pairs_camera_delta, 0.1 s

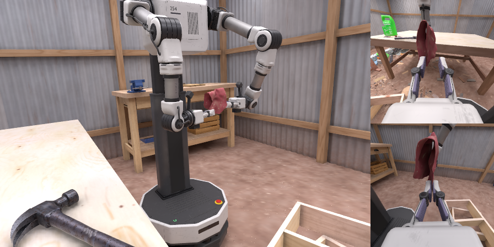R 111 -47 968, 72 -19 66, 68 3 -73, 2. L 178 -88 1051, -76 13 -64, -65 -13 75, 30. Camera 1035, -6 -97 -22

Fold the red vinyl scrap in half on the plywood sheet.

R: position x=+0 y=+0 z=+0 rotation rx=+0.0 ry=+0.1 rz=+0.0 grip=-1 | L: position x=-5 y=+3 z=-10 rotation rx=-0.2 ry=+2.8 rz=+1.3
